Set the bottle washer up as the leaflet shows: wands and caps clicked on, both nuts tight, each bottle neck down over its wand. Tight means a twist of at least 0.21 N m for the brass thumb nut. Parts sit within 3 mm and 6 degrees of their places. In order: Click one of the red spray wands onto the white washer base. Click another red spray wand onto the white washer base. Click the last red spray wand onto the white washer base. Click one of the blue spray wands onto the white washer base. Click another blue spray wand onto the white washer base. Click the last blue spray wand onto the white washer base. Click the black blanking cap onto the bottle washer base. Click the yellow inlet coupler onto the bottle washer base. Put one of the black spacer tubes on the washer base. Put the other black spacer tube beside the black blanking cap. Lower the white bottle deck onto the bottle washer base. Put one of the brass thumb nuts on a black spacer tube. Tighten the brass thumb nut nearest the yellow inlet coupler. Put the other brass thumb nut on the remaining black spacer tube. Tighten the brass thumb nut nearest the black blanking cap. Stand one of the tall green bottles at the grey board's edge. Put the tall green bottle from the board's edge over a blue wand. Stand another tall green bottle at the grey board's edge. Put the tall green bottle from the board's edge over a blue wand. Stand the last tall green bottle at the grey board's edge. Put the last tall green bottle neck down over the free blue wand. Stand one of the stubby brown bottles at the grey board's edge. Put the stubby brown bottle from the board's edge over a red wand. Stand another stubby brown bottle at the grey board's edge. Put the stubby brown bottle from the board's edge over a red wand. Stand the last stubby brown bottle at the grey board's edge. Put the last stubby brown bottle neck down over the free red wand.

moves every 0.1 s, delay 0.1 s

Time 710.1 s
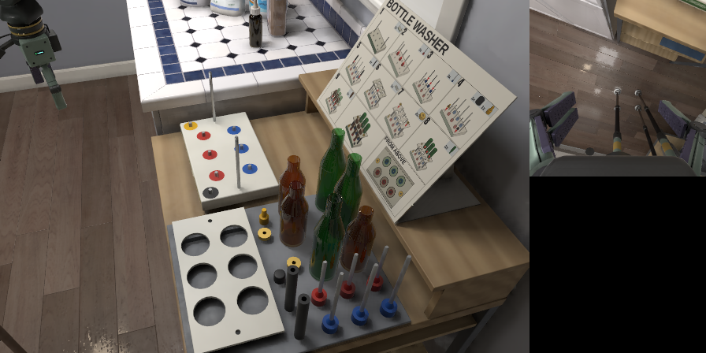C545 R386638457500600500557500418120e305615466

hold
B503498495
B512492482
B524483466
B534475452
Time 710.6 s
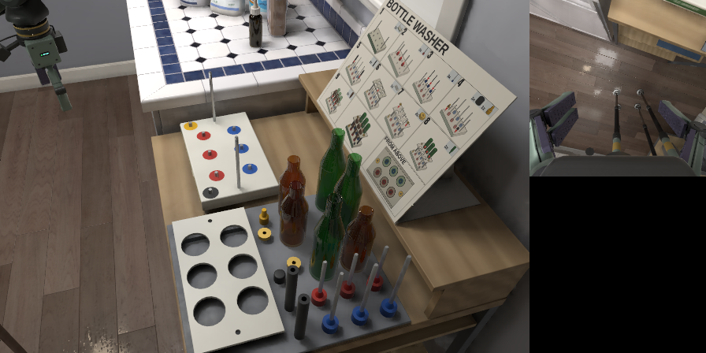C545 R397637452501600500553500415120e317616466

B539470442
B542468437
B540470440
B536472446
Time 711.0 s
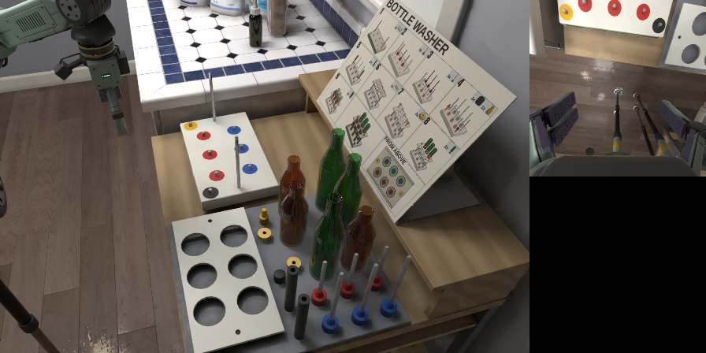C545 R436638431500600500536500407120e360615459

B528478457
B518487473
B507495489
hold
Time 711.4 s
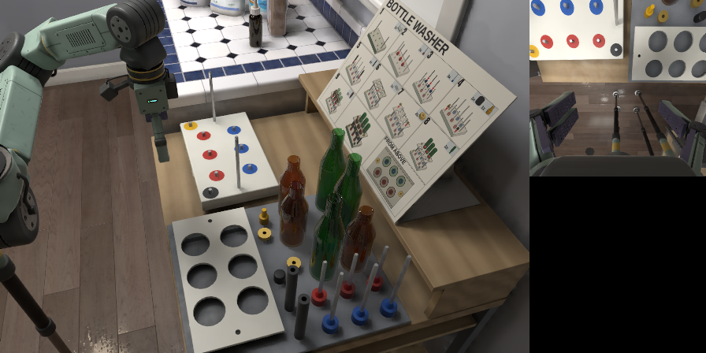C545 R454638417499600501527501404120e380615452

hold
hold
hold
hold
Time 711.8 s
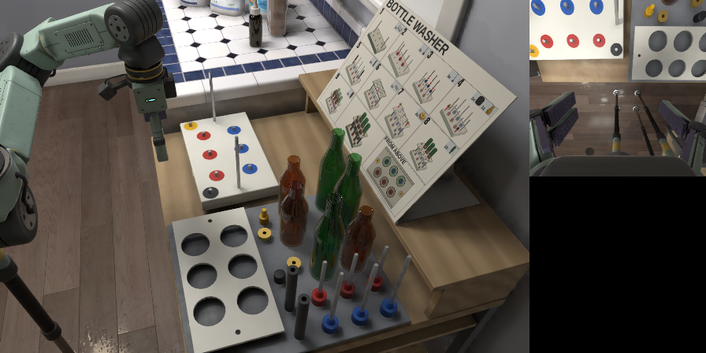C545 R453638418500600500528500404120e379615453

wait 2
R501500499
R502500496498499499500
R503500493497498499500
R505500490496498498500e500499500
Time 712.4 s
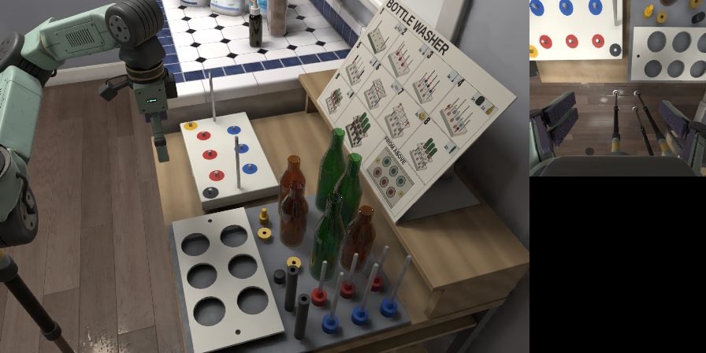C545 R453638417501600499529498404120e380616453

R507500487494497498500e499498500
R507499485493496498500e501499500
R508498482491496498500e502499500
R510497479490495497500e502499500
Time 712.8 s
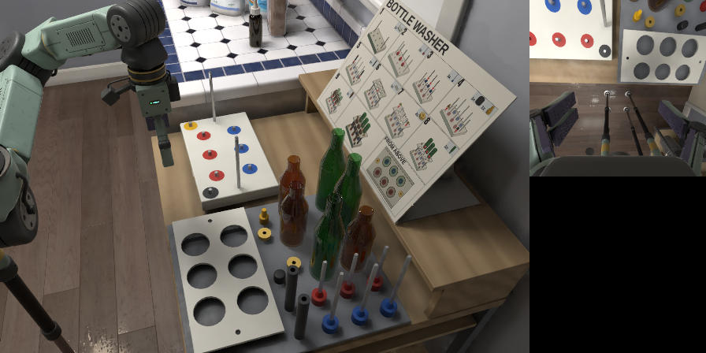C545 R456637411504599490533489406120e380615453

R511496476489494497500e502499500
R511494473487493498500e502498500
R512492471485492498500e502499500
R513490468483491498500e503500500
